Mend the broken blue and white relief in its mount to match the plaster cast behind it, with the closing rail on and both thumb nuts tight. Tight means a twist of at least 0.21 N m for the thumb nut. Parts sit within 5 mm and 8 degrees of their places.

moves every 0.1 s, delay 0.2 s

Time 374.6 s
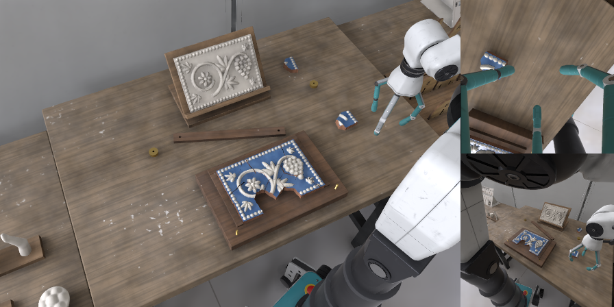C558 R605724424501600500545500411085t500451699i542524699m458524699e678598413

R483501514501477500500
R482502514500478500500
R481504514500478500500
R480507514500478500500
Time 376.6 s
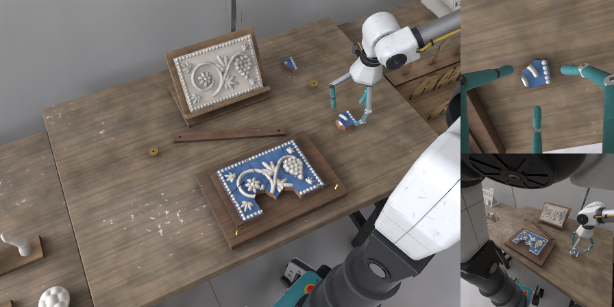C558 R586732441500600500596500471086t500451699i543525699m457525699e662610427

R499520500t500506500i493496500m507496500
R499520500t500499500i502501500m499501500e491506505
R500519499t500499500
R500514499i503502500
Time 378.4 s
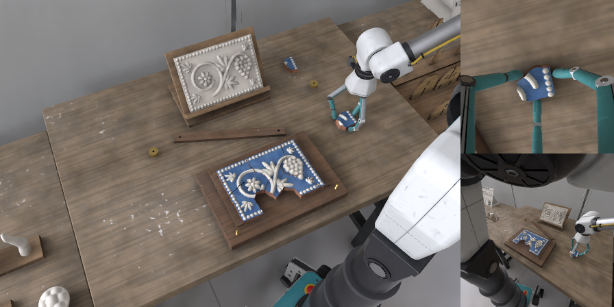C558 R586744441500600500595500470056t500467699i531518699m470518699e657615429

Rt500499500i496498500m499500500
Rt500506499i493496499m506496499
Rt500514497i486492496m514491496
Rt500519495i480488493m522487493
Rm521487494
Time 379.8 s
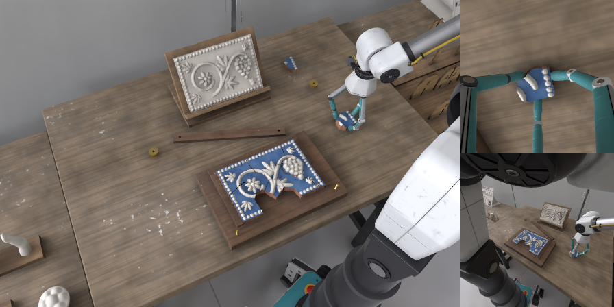C558 R586744441500600500595500470048t500470699i525515699m473517699e657615429

R499488497
R497474494500502500500
R493462489500504500500
R487457480500507500500
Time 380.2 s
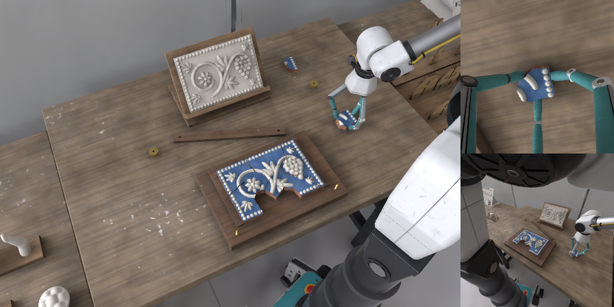C558 R585742441500600500595500470048t500470699i525515699m473517699e658614429

R481462473500511500500
R477475467500515500500
R474487464500519500500
R473495460500521500500i481489494m520485494
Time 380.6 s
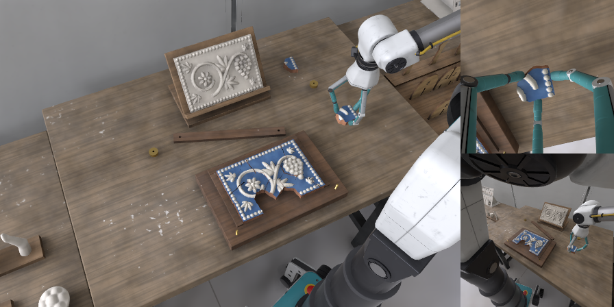C558 R581729434500600501592500461048t500470699i525515699m473517699e660611428

R472497458500522500500
R472497457500521500500e477516511
R472496458500521500500
R473496458500521500500
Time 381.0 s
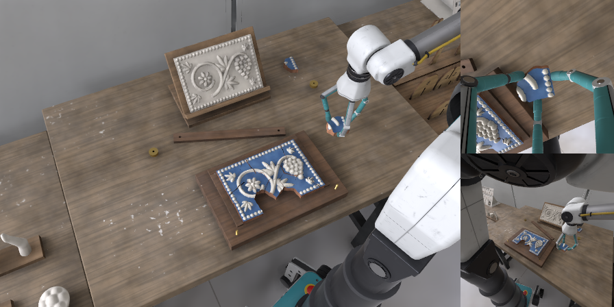C558 R572727421500600501580500440048t500470699i525516699m473517699e655615430

R473497457499522500500
R472498457499522500500
R470498456499522500500
R470497457500522500500
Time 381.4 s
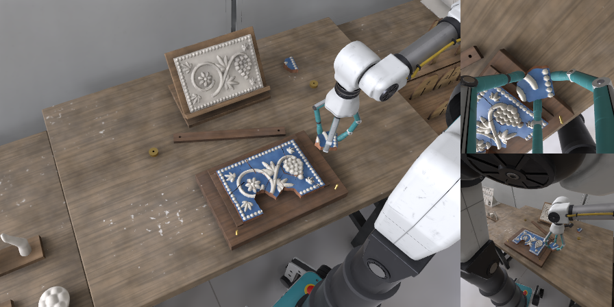C558 R563726407500600501562500421048t500470699i525516699m473517699e645622434

R471497457500522500500
R471497458500521500500
R471497458500521500500e458528498
R470497459500521500500
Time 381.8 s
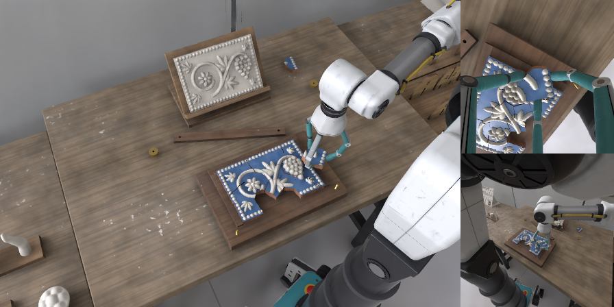C558 R553726392501600500539500408048t500470699i525516699m473517699e631633436

R471497460500522500500
R472497460500522500500
R473498459500522500500
R474499458500522500500
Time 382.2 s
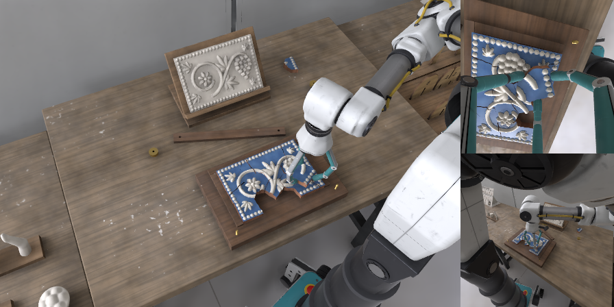C558 R543725378501600500514500401048t500470699i525516699m473517699e615644434

R473500458500521500500
R475504459500521500500
R476508462500519500500
R482508471500515501500
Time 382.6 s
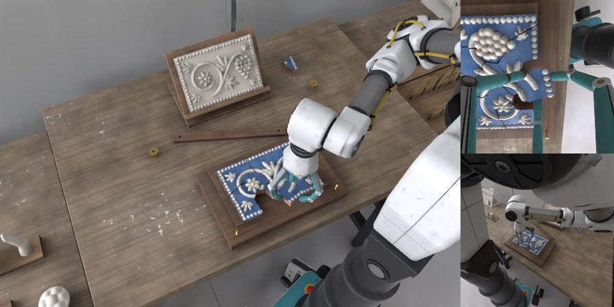C558 R533725364501600500489500401048t500470699i525516699m473517699e600655428

R489505482500509501500
R495502492i482488495
R499500497500502500500
hold
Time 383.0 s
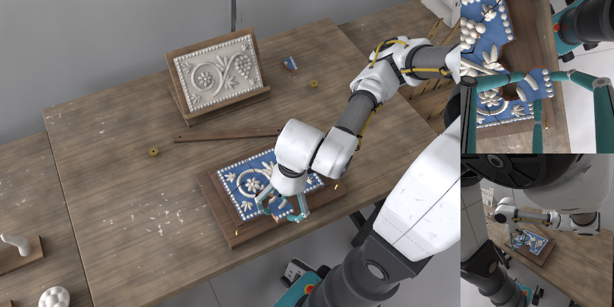C558 R528728355501600500472500404048t500470699i525516699m473517699e591663420

hold
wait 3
R500500499
hold
hold
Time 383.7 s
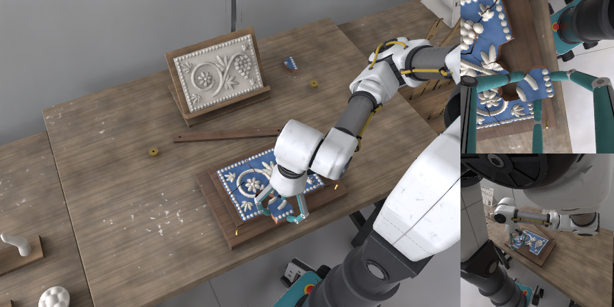C558 R527728355501600500471500404048t500470699i525516699m473517699e591663419

hold
R500506498500499500500
R501513499500498500500
R501517499
R500516499
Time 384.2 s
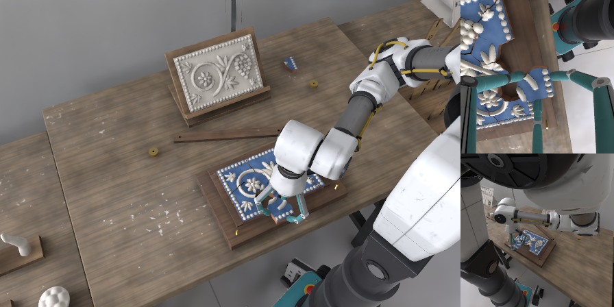C558 R527728355501600500471500404048t500470699i525516699m473517699e591663419

R500513498
R499510499
R499507499
R499504499
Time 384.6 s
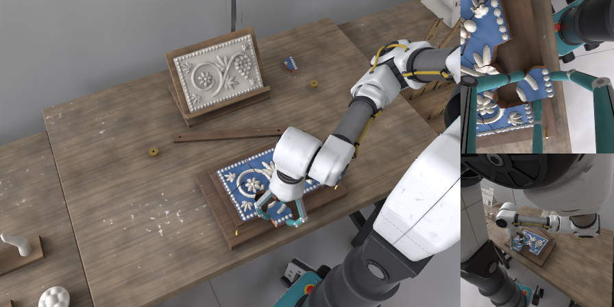C558 R528734355501600499473500404048t500470699i525516699m473517699e593665418

R500502498
R500501498t500512497i487491496m515488495
Rt500504499i495497499m505496499
Rt500499500i500501500m500501500
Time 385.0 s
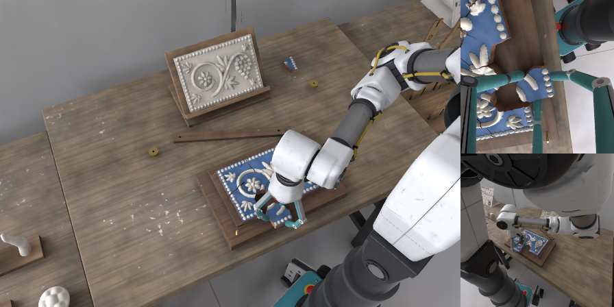C558 R527737355501600500473500404048t500470699i525515699m473517699e593665418

Ri501501500m499501500
Rt500499500i502501500m498501500
Rt500498500i502501500m498501500
Rt500497500i503501500m497501500
Ri502501500m498501500
Ri503501500m499500500
Rt500499500i503501500
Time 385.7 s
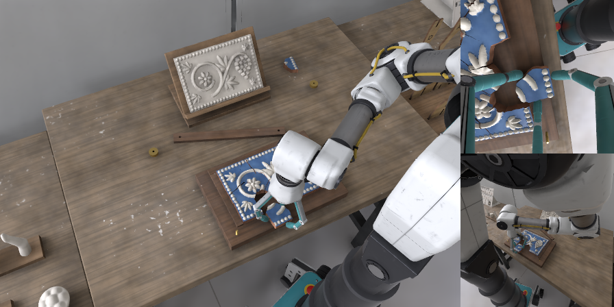C558 R528737355501600499473500404056t500465699i528517699m469519699e593665418

hold
Rt500499501
Rm499500501
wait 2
R500495499
R500491499
R500485499
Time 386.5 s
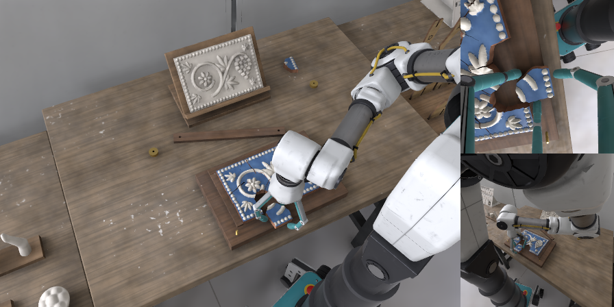C558 R528737355501600499473500404060t500464700i531518699m468519700e593665418

R500483498
R500483498
R500486497501501500500t500503500i498499501m503498500
R504491492501505500500t500505500i496498501m505497500
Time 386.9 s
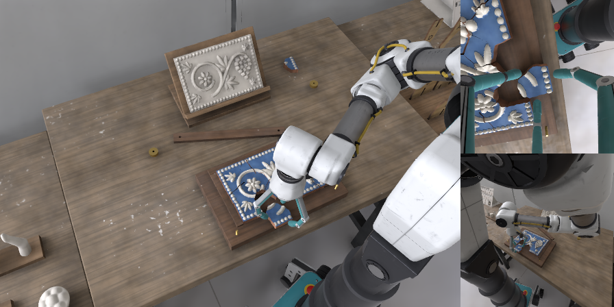C558 R528732355501600499473500404060t500464700i531518699m468519700e592664418

R508495486501511500500t500508500i494496501m507496500
R510498481500514500500i495497500
R510499480500516500500t500507500i494496500m506496500
R510499480500516500500t500506500i495497500m505497500
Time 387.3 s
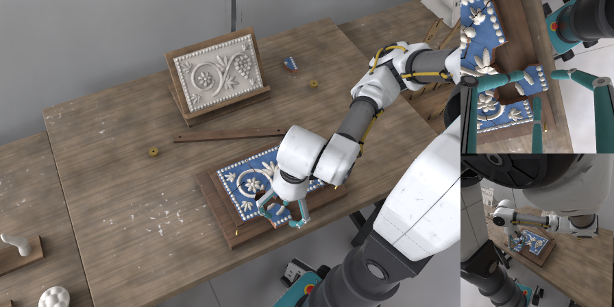C558 R529729352500600500465500406048t500470700i527516700m473515700e592665418

R510501482500516500500t500506500i495497500m505497500
R507506487500511500500t500505500i495497500m505497500
R503511493t500503499i496497499m504498499
R500514497t500508497i489494496m511494496
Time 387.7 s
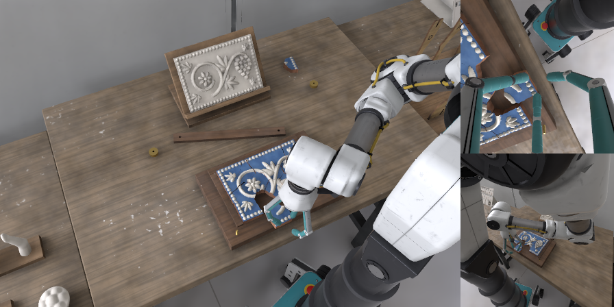C558 R533730346500600500448500414033t500478700i521512700m480512700e593671412

R500514499t500501500i499499500m501499500
R500512498i501501501
R500510499
R498506500
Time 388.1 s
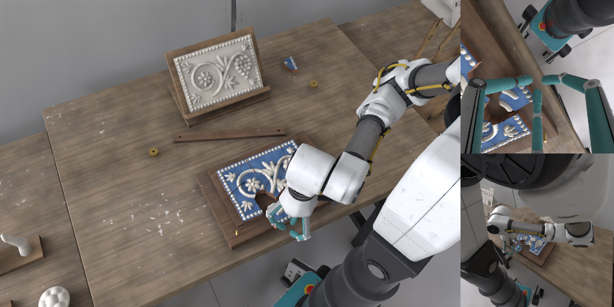C558 R533734345500600500446500416020t500483699i514508698m486508698e595672410

R497503502
R495501504
R494500506
R494499507m499500500
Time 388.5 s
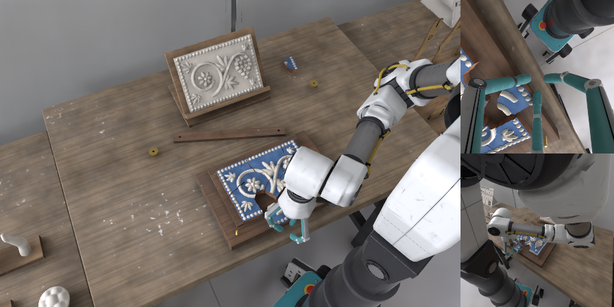C558 R532737345500600500446500416025t500481699i517510700m484510699e596673410

R494499507
R494499507
R493498508e497493507
R492498508
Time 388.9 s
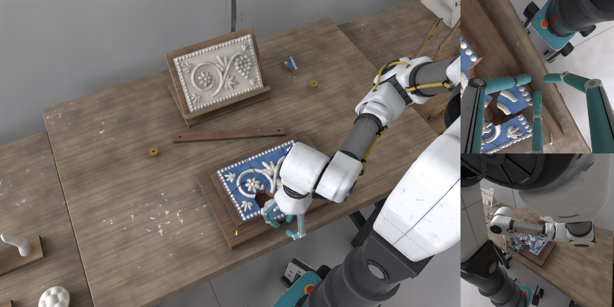C558 R530737348500600500446500416025t500481699i517510700m483510699e595672411

R491499508
R492500507
R493500506t500499500
R495500505
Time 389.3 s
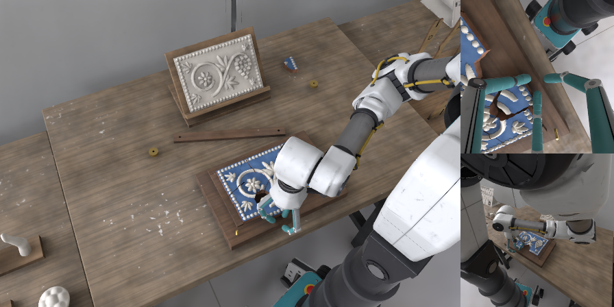C558 R528737351500600500446500416025t500481699i517510700m483510699e594670413

R496500504
hold
R498499500
R499499499
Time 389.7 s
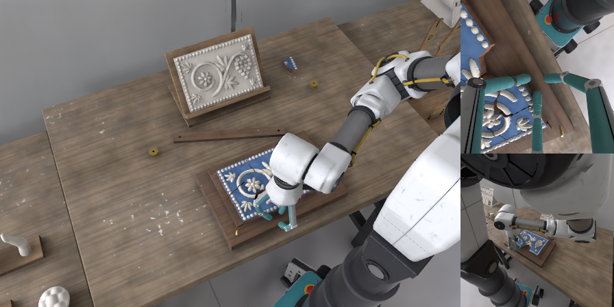C558 R526737353500600500446500416026t500480699i517510700m483510699e593669414

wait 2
R500499500500499500500
R500499502
R499499503500498500500
R499499503
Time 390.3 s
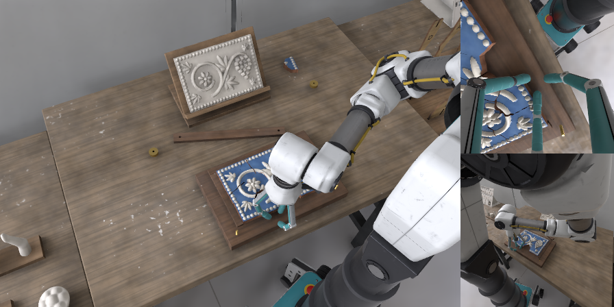C558 R526737354500600500446500416026t500480699i517510700m483510699e593669414

hold
Rt500501500
hold
hold
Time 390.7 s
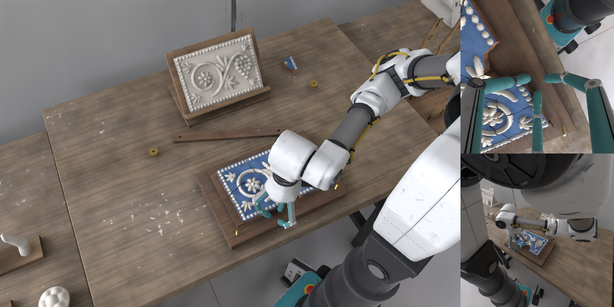C558 R525737355500600500448500415026t500481699i517510700m484510699e594668415

hold
Rt500499500
R500499498
R501499497
R502496496
R503492495
R502485496
R501479497t500497500i503502500m497502500
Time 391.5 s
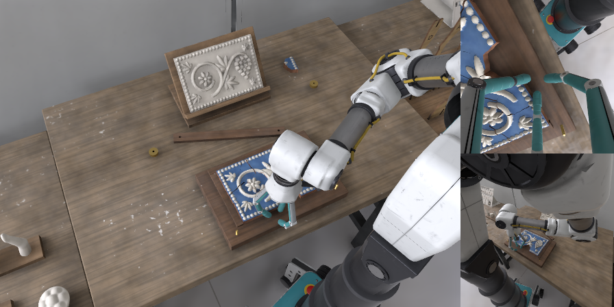C558 R526736354500600500448500415026t500481699i517510700m483510699e594668415

R500474498t500491500i508504500m492504500
R500472498t500497500i502501500m498501500
R501474498t500495500i505503500m495503500
R501479498t500492500i507504500m493504500
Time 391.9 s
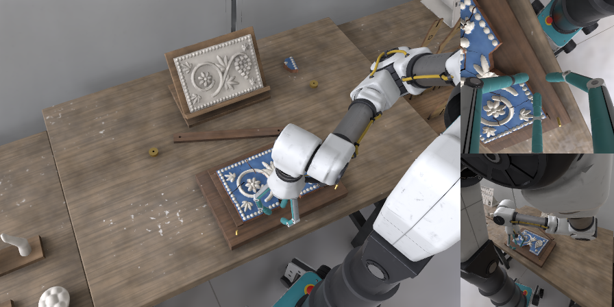C558 R526729354500600500448500415037t500475699i521512700m478512699e592667416

R500486498t500486500i513507500m487508500
Rt500485500i514508500m486508500
Rt500490500
hold
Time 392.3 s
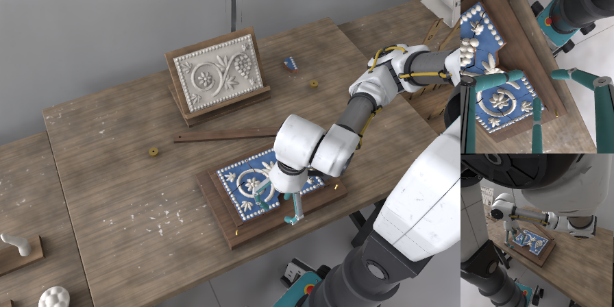C558 R526722354500600500448500415059t500464699i531518700m469518700e590666417

Rm499501500
R500500499
R501500501500499500500
R504499506
R511499518500497500500
R519498531500495500500
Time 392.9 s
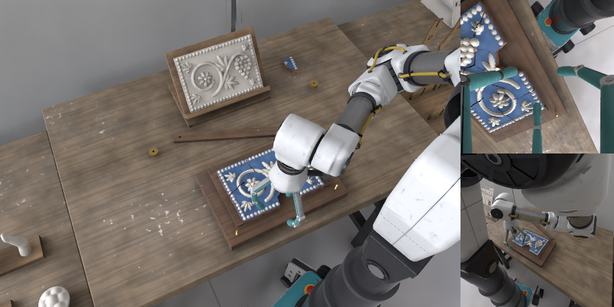C558 R526722354500600500448500415074t500456699i538522700m462522699e590666417

R526499543501492499500
R530499549500491500500
R531499551500491500500
R531499551500491500500
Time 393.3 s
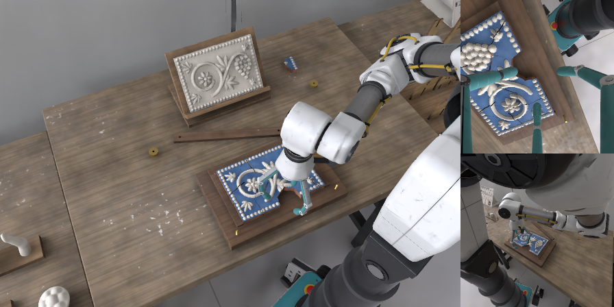C558 R532722363500600500453500412074t500456699i538522700m462522699e600661423

R530500552501491500500
R530500553501490500500
R530500554500490500500
R531500553500491500500
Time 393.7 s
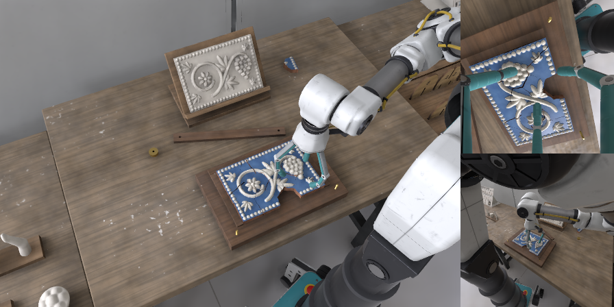C558 R542722382500600500463500407074t500456699i538522700m462522699e619649431

R530500553500491500500
R529500552501491500500
R529500552501491500500
R530500552501491500500
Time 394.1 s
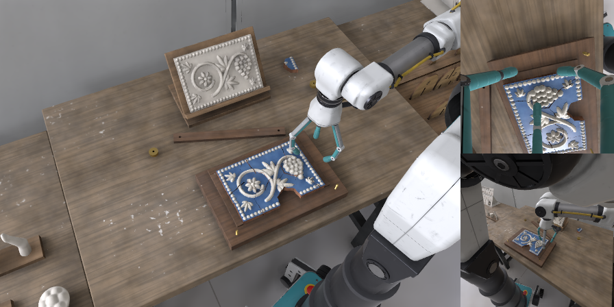C558 R553723401500600499474500404074t500456699i538522700m462522699e636635433

R531500552500491499500
R530500553500491500500
R528499553500491500500
R525499554501490500500
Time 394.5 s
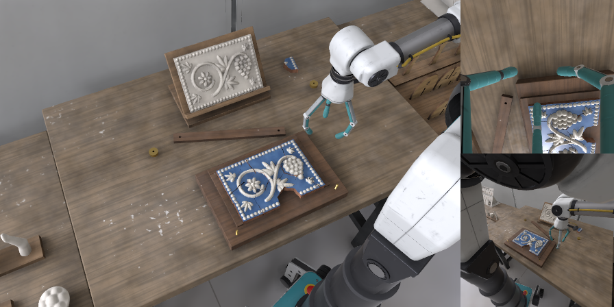C558 R563723419501600500484500401074t500456699i538522700m462522699e649624432

R516499555501490500500
R505499556501489500500
R496500557500489500500e488498508
R490500558501488500500
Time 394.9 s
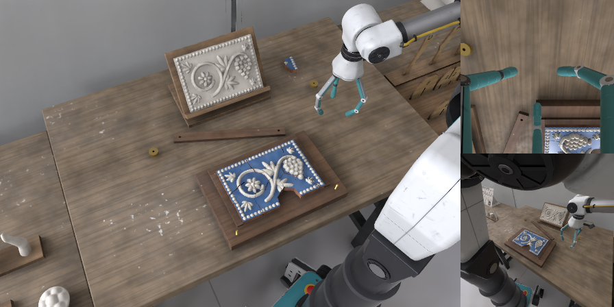C558 R571724439500600500496500400074t500456699i538522700m462522699e656617430

R488500558501488500500
R487500556501489500500
R485499555501489500500
R482500554501490500500
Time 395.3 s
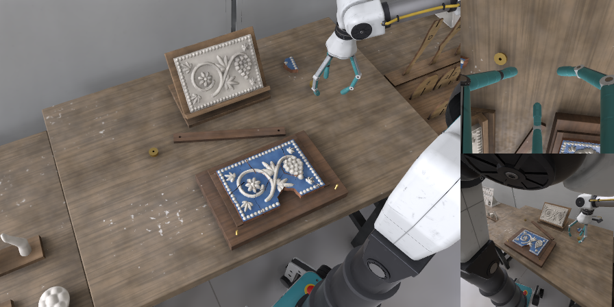C558 R569724459500600500510500400074t500456699i538522700m462522699e650617433

R476502553501490500500
R470505551501492500500
R466507548501493500500
R465508545501494500500e441513511
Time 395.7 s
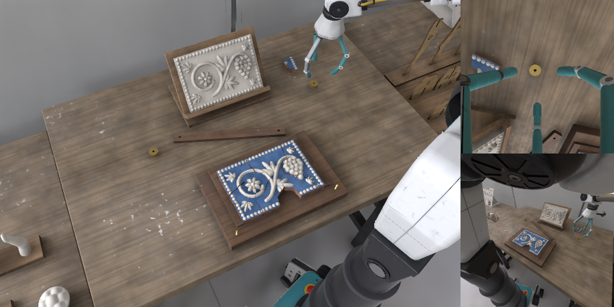C558 R563725479500600500522500403074t500456699i538522700m462522699e639621437

R467511540501495500500
R471512535501496500500
R480510524
R488505514502498500500
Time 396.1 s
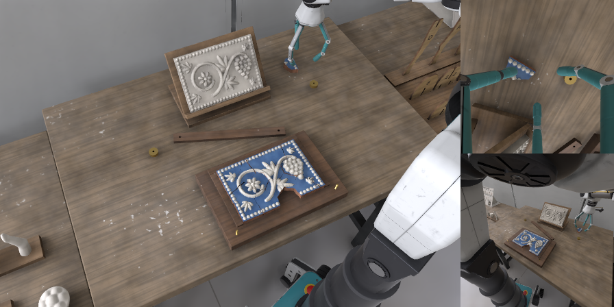C558 R551728495500600499530499405074t500456699i538522700m462522699e619626441

hold
hold
hold
hold
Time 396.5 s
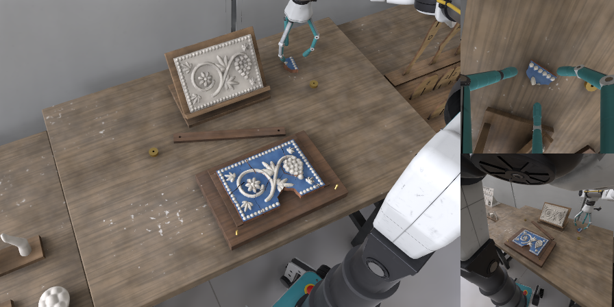C558 R545731502500600500533500406074t500456699i538522700m462522699e608629441

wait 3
R500498498
hold
hold
R500499498t500501500i499500500m501499500
R499502498t500503500i497499500m502499500
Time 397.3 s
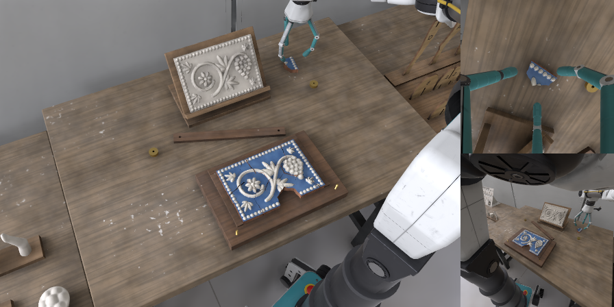C558 R545731502500600501533500406074t500456699i538522700m462522699e609629441

R499508498500501500500i496498500m503498500
R498513498t500508499i490494498m510494498
R499517498t500501500i499499500m501500500
R498519498t500507499i493495499m507496499
R500519498t500498501i503502501m497502501
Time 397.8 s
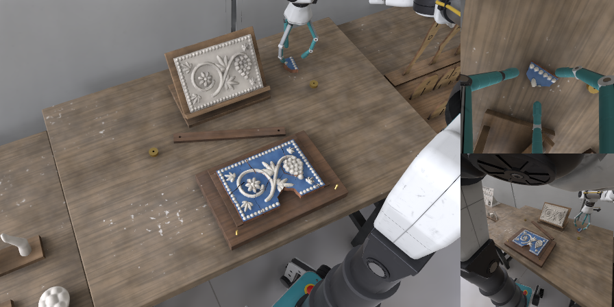C558 R545734502500600500532500405065t500461699i533519699m466519699e607630440

R500518498
R501513498
R500508499t500499500
hold
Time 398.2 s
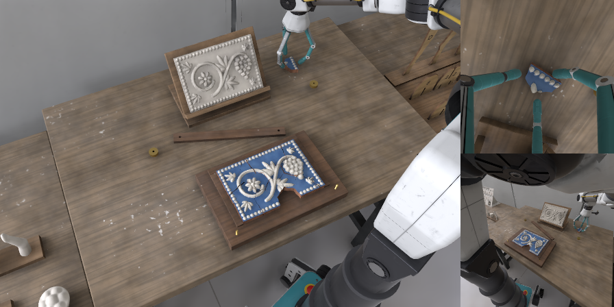C558 R544741502500600500532500405062t500462700i532519699m468519699e604634439

hold
hold
Rt500503500i498498500m502498500
Rt500505500i496497500m504497500
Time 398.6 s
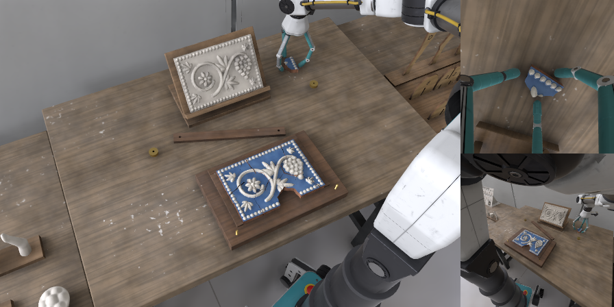C558 R544744502500600500532500405064t500461700i533519700m467520699e602635438

Rt500505500i496497500
Rt500505500i495498500m504498500
Rt500505500i495498500m504498500
Rt500505500i495498500m504498500
Rt500505500i496497500m504498500
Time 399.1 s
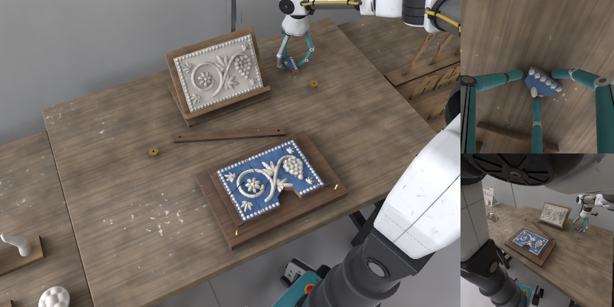C558 R544744502500600500532500405054t500467700i529517700m470517699e602635438

Rt500505500i496497500m504498500
Rt500505500i496497500m504498500
Rt500506500i495497500m504498500
Rt500502499i498499499m502499499
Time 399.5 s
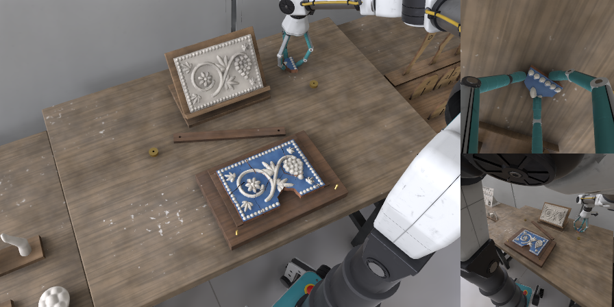C558 R544744502500600500532500405042t500473700i524514700m475514699e602635438

Rt500507498i490494497m510494497
Rt500513495i482490493m518489494
Rt500517494i478488492m522487492
Rt500516495
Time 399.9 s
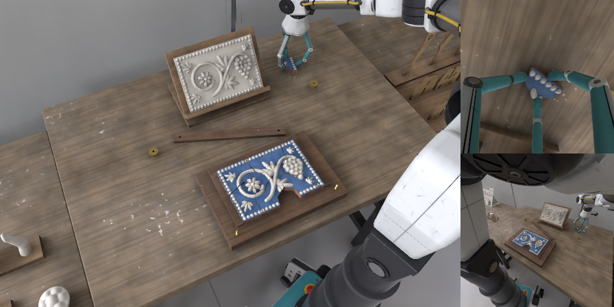C558 R544744502500600500532500405039t500475699i523513700m476514699e602635438

hold
Rm522488493
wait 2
R501494498
R501487497500501499500
R505472493500502500500
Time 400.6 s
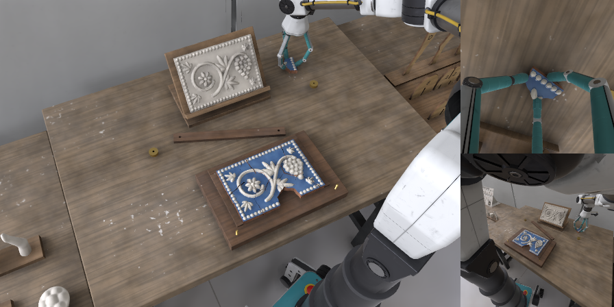C558 R544744502500600500532500405036t500477698i521513699m477513699e602635438

R510459487500504500500
R518455478500506500500e546476506
R523461469500508500500
R528474459499511500500
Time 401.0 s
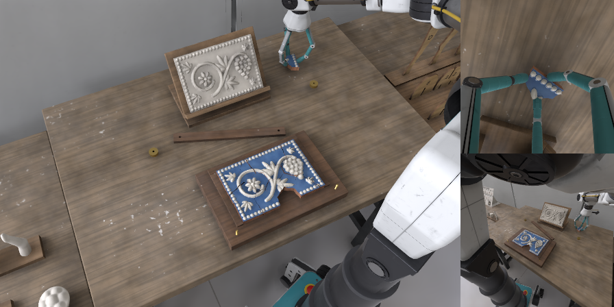C558 R546737501501600501530500405036t500477698i521513699m477513699e609631440

R531484452499513500500
R533490447499515500500
R533492445499515500500
R528494442499515500500t500514497i478489493m523488492
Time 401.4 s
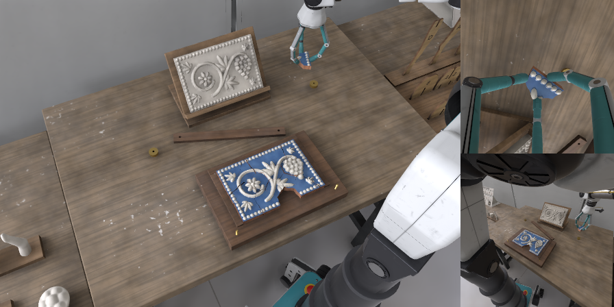C558 R555726489501600501519501402036t500477698i521513699m477513699e628624440

R522496441499514500500
R515498438499514500500
R512499437499514500500
R511499437499514500500
